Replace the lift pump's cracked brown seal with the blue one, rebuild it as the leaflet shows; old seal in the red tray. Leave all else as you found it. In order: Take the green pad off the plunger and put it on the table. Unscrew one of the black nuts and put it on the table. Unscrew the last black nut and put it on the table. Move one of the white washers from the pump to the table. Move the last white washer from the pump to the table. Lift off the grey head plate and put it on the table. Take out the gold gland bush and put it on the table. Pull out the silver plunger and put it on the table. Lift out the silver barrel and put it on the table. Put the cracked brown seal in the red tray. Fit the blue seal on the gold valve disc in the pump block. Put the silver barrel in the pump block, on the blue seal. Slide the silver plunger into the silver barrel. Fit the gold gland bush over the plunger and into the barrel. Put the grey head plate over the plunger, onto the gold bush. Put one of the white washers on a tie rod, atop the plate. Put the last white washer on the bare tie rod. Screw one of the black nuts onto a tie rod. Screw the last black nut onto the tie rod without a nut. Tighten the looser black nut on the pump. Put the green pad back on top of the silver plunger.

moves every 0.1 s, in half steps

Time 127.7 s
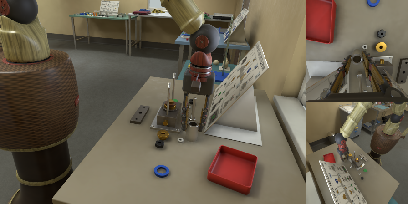C526 R535602416500600500403500525038e461463444

hold
R498496503500500500500
hold
R496498502
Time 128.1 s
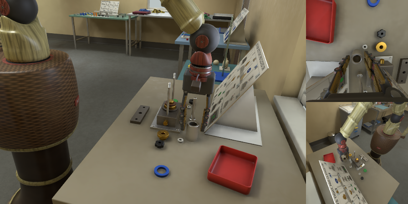C526 R535602417500600500403500525055e461463444

hold
R497492500
R497476500
R499458502
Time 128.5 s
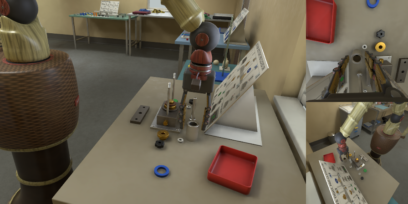C526 R535599416500600500403500525056e460462444

R499438512
R501428528
R503426558
R502436585500500500500
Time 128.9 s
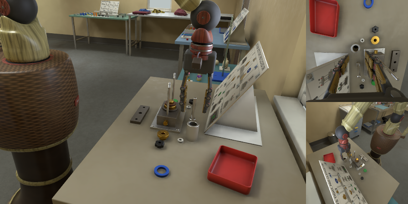C526 R535586425500600500403500525056e456454449

R488452597
R469470595
R447490581
R435510564
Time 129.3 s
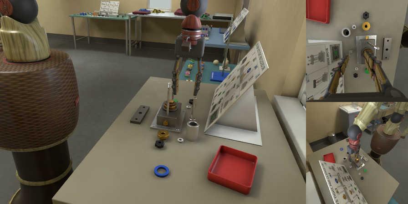C526 R528581443500600499403501525056e450445459

R433528541
R441538520
R461538505
R480530500
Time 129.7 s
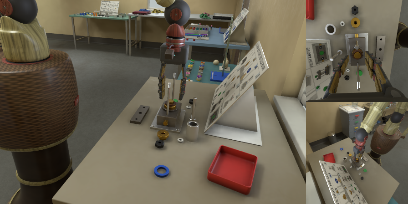C526 R518589447500600499403500525056e447443462

R494518498
R497510500
R497506500
R496508502
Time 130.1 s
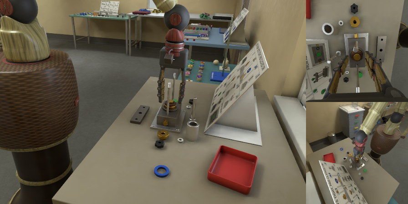C526 R518592447500600500403500525056e448445461

R497508500
R499508502
hold
hold
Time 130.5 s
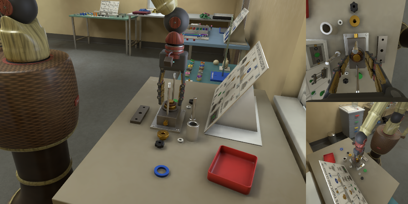C526 R518594447500600500403500525056e449446461

R498496499
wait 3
R497496498
R495496496500500500474
R497496498
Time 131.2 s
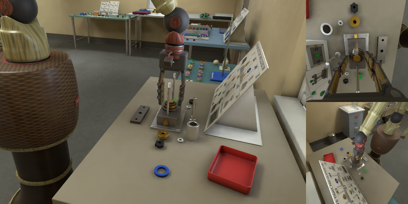C526 R517594447500600500403500525056e449446461

hold
hold
hold
hold
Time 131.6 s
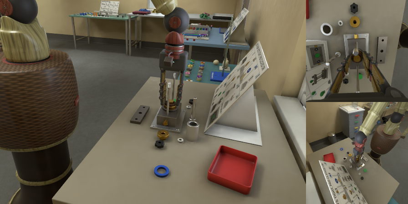C526 R518594446500600500403500525041e449446461

hold
hold
hold
hold
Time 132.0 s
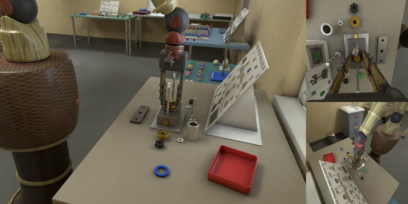C526 R517594446500600500403500525040e449446461

R497494500
R497482500
R497466500
R503450500500502500500
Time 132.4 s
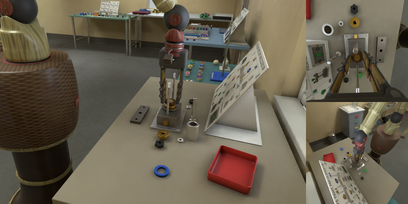C526 R517591446500600500403500525040e447444461

R510444500
R529444492500504500500
R547452478500506500500
R561468454502506501500
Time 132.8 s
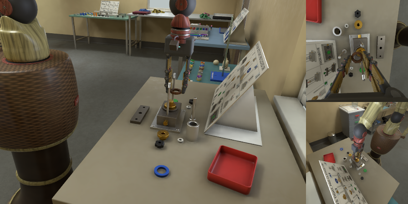C526 R523580444500600500404500528040e446441461

R565484432500508500500
R561498415500508500500
R555506409498510499500
R551516405500510497500
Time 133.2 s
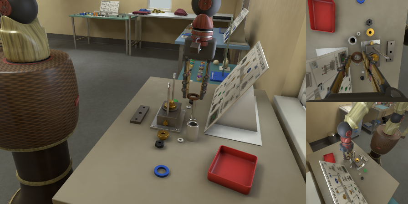C526 R537579428499600500406499534040e454450452

R549520404500510497500
R545524403497510498500
R538528403497510498500
R532534403498510499500
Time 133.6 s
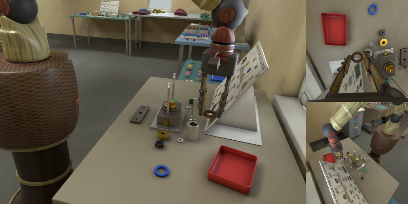C526 R547585407499600500409499540040e462463441

R529536404498510499500
R527538410497510498500
R524536417497508498500
R520530432497506498500
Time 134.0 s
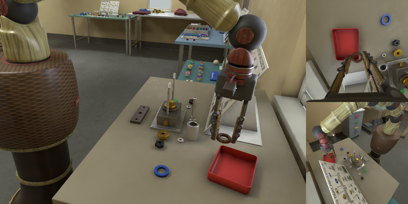C526 R553593388499600501411499546040e468480430

R516524444498504499500
R509518462
R504516475498502499500
R500508490
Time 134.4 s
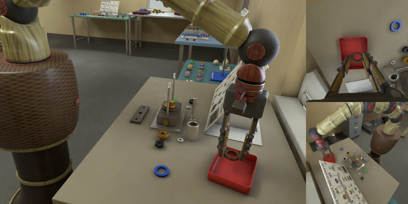C526 R556599378499600500413499548040e470491425

hold
hold
hold
hold
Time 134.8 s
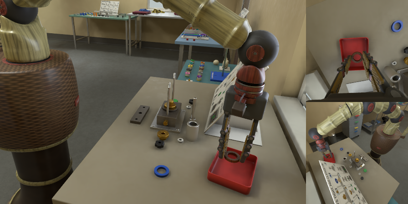C526 R556599378500600500413500549040e470491425

hold
R503506500501498498500
R508518499
R506532499500498500500
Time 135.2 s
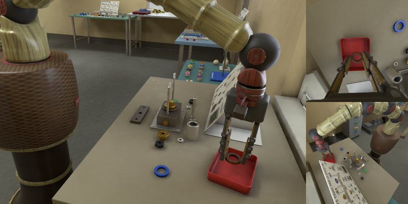C526 R557601377500600501412500548040e471495424

R501536498
R497530500
R496518502
R496510505
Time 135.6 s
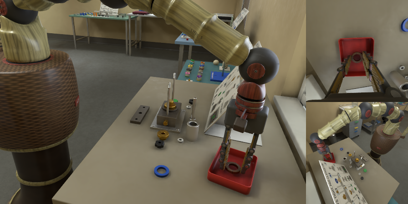C526 R558608377500600500412500547040e472500424

R496510505
hold
hold
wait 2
R496498502500500500515
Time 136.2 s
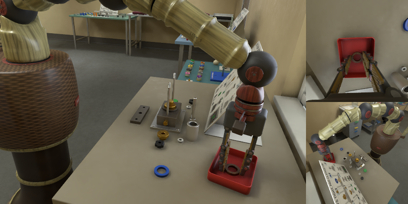C526 R558610377500600500412500547040e472501424

R496498502500500500510
hold
hold
hold
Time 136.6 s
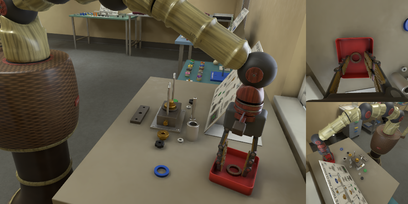C526 R558610377500600500412500547052e472501424

R498494503
R498492503
R498476503
R496462502
